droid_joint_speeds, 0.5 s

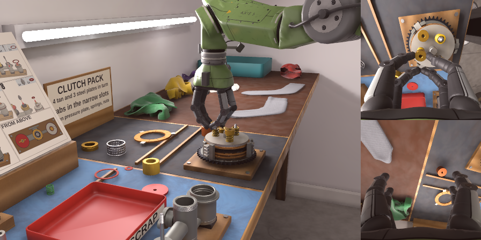R joints 21 -26 88 43 132 132 14, 455 -338 141, 1 0 -100, -12 99 0, 126, tips 18 -74 147, 18 74 147, -18 74 147, -18 -74 147. L joints -37 -26 97 24 38 -115 59, 406 -44 109, 0 0 -100, -96 28 0, 19, tips 18 16 147, 18 -18 147, -18 -7 144, -18 7 144. Torso joints 783. Base. Camera 247 833 391, 25 -92 -29, -96 -26 -1

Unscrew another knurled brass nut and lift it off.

[0.00, 0.00, 0.00, 0.00, 0.00, 0.00, 0.00, 0.00, 0.000, 0.000, 0.000, 0.000, 0.000, 0.000, 0.000, 0.000, 0.000, 0.000, 0.000, 0.000, 0.00, -0.01, -0.01, 0.04, 0.01, -0.03, 0.12, 0.97, 0.000, -0.006, -0.002, 0.000, 0.009, -0.004, 0.000, 0.010, -0.003, 0.000, -0.010, -0.003, 0.000, 0.000, 0.000, 0.000]
